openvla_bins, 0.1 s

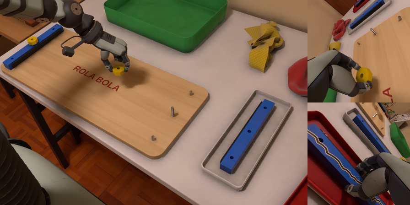R 399 189 727, 8 66 75, -70 -50 52, 29, tips 12 17 105, 17 59 105, 3 59 105, -10 59 102. L -100 -96 923, 9 66 75, -99 0 12, 17, tips 12 -19 104, 12 -60 105, 5 -38 53, -9 -36 47. Base. Camera 1485, -8 -66 -75

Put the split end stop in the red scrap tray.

128 128 128 128 128 128 46 127 108 138 128 140 133 128 135 131 128 131 129 128 128 128 128 128 128 8 128 128 128 128 128 128 128 128 128 128 128 128 128 128 128
